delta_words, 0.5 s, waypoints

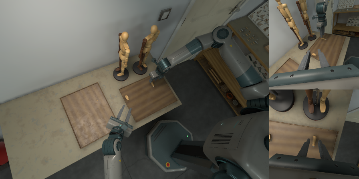R 287 960 451, -2 100 4, 88 0 48, 38. L 65 799 173, 28 54 79, 92 8 -39, 33. Base. Camera 1028, 13 93 35, 99 -14 0

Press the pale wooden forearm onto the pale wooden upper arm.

R left 1 down 46 away 7 tipaway 0 L right 0 tipaway 0 B500500500
